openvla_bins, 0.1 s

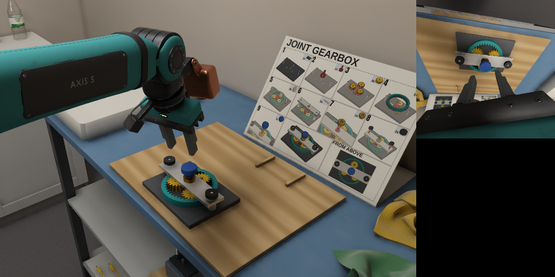R -54 14 825, 15 68 71, -86 -26 43, 42. Camera 591, -1 -86 -51

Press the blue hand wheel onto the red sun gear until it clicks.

121 124 113 128 128 128 191
